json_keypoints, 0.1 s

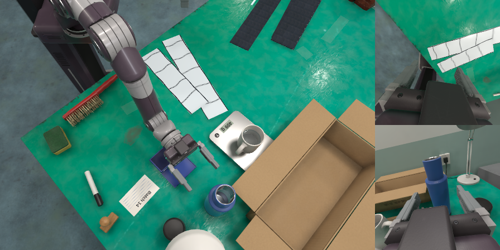R 466 -693 184, 64 -76 -10, -77 -64 -1, 94. L 411 -47 271, 0 0 -100, 0 -100 0, 94. Camera 421 -848 908, 0 40 -92, 100 0 0
{"right": {"points": [389.1, -601.2, 195.8, 509.4, -656.3, 183.9, 422.2, -729.2, 183.3]}, "left": {"points": [411.4, -47.6, 391.1, 411.1, -104.2, 271.0, 411.1, 9.8, 271.3]}}

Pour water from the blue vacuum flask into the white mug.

{"right": {"points": [377.6, -587.4, 200.9, 497.9, -642.5, 189.2, 410.7, -715.4, 188.7]}, "left": {"points": [411.7, -47.8, 391.1, 411.4, -104.5, 270.9, 411.4, 9.5, 271.2]}}
